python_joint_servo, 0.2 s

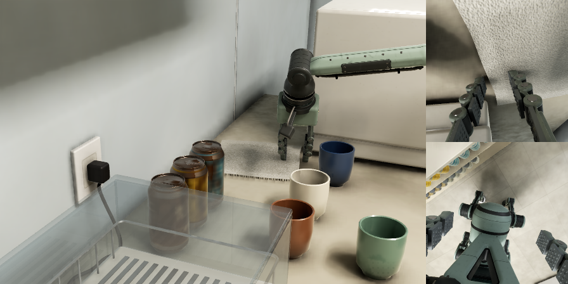R joints 143 17 -98 87 140 -100 71, 407 15 223, 0 0 -100, 0 -100 0, 116. L joints 122 5 125 59 69 77 92, 696 452 25, 36 -23 -91, 55 83 0, 36. Torso joints 214. Camera -254 1060 491, 85 -36 -37, -39 -92 1
right.servo_j([2.489, 0.288, -1.714, 1.514, 2.442, -1.750, 1.241])
right.gripper.move(0.116)
left.servo_j([2.123, 0.088, 2.182, 1.033, 1.196, 1.347, 1.604])
left.gripper.move(0.036)
torso.move(0.214)

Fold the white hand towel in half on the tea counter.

right.servo_j([2.487, 0.285, -1.715, 1.511, 2.441, -1.751, 1.240])
left.servo_j([2.115, 0.094, 2.184, 1.027, 1.199, 1.344, 1.602])
left.gripper.move(0.026)
